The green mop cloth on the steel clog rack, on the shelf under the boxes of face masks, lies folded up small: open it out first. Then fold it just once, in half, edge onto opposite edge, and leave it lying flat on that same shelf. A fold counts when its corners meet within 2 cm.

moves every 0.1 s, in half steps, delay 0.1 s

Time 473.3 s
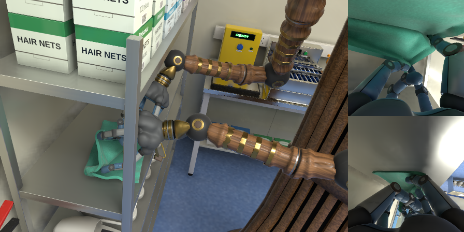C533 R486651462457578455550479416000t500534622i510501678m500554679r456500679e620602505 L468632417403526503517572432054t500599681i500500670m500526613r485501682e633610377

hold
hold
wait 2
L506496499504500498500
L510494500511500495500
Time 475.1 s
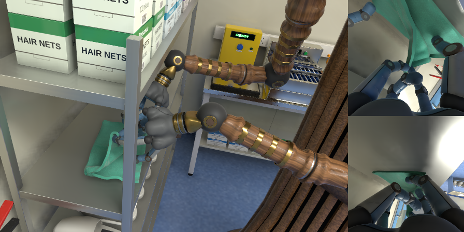C533 R486651462457578455550479416000t500534622i510501678m500554679r456500679e620602505 L480629415413546516545589494054t500599681i500500670m500526613r485500682e639613371

L517500490530492485500
L517500490529490483500
L514498490529492483500
L513498492529492486500
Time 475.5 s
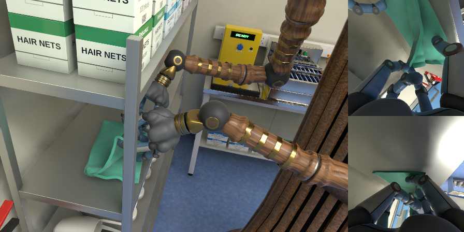C533 R486651462457578455550479416001t500534622i510501678m500554679r456500679e620602505 L483630413418552522556581517054t500599681i500500670m500526613r485500682e640613370

L512500489528488485500
L512502489526486484500
L513502492525484486500
L512504494524480487500
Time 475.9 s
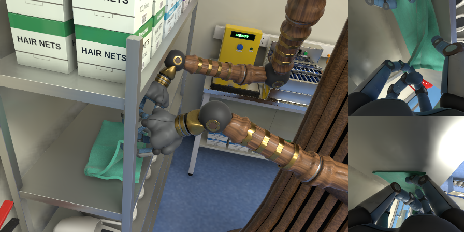C533 R486651462457578455550479416000t500534622i510501678m500554679r456500679e620602505 L486630411421556525561568540054t500599681i500500670m500526613r485500682e640613370

L511506491524478487500
L510506490523480484500
L510508490523480484500e495498514
L510508490523480484500
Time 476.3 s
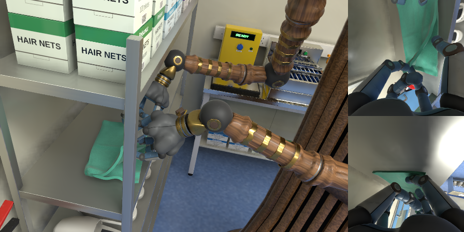C533 R486651462457578455550479416001t500534622i510501678m500554679r456500679e620603505 L487632409424561523560552561054t500599681i500500670m500526613r485500682e640613371

L510510492522480486500
L510510490522478486500
L510512490523478484500
L508512489525480486500
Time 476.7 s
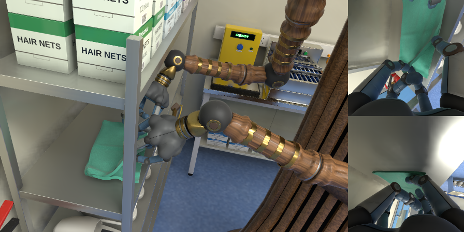C533 R486651462457578455550479416000t500534622i510501678m500554679r456500679e620603505 L489635407428565522553533578054t500599681i500500670m500526613r485500682e640613372

L507512490522480486500
L507510490519478487500
L507510493519476487500
L509512491518476488500
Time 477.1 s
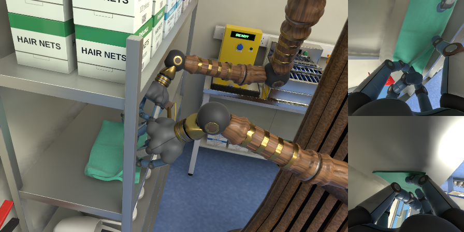C533 R486651462457578455550479416000t500534622i510501678m500554679r456500679e620603505 L490639405431569521541513590054t500599681i500500670m500526613r485500682e639613373

L506510492517478490500
L505510493514482490500
L503506495509488494500
L504502498505492496500
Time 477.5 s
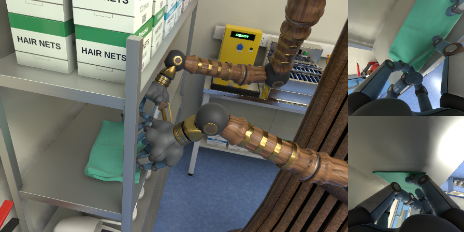C533 R486651462457578455550479416000t500534622i510501678m500554679r456500679e620603505 L491641404433572519529501596054t500599681i500500670m500526613r485500682e639613374

L504500498
hold
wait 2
L504500498
L507504497
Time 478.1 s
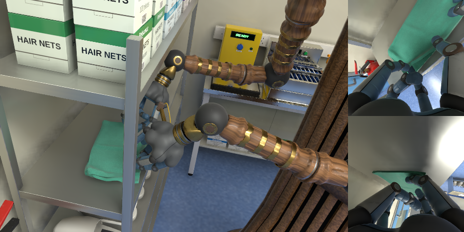C533 R486651462457578455550479416000t500534622i510501678m500554679r456500679e620603505 L491641403433572519527500596054t500599681i500500670m500526613r485500682e639612374

L511508495500498500500
L513510492500496500500
L514512490500496500500
L514514490500496500500
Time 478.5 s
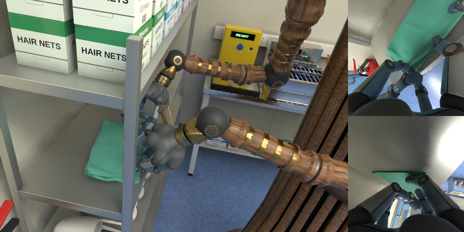C533 R486651462457578455550479416001t500534622i510501678m500554679r456500679e620603505 L493643402433572517525500597054t500599681i500500670m500526613r485500682e641613372

L513512492500496500500
L511510495
L511510495499498502500
L511510495500496500500
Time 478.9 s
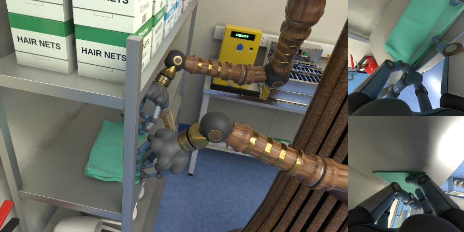C533 R486651462457578455550479416000t500534622i510501678m500554679r456500679e620603505 L495647400433572516523500597054t500599681i500500670m500526613r485500682e644614370

L508506496500496500500
L507504497
L506502499
L504500498
